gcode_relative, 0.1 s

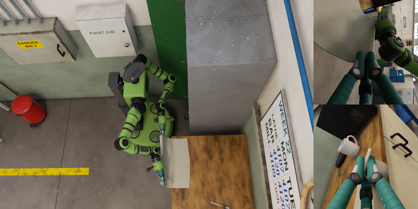R 244 -721 104, 29 -94 -16, -91 -22 -35, 5. L 241 -368 104, 7 -97 -21, 23 -19 95, 6. Camera 445 -985 2159, -11 39 -91, 99 1 -12

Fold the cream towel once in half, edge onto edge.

T1 G91 G1 X4.2 Y-0.1 Z0.8 A-0.6 B3.7 C-0.2 S0.4
T2 G91 G1 X3.6 Y0.2 Z1.3 A0.0 B3.9 C1.2 S0.3
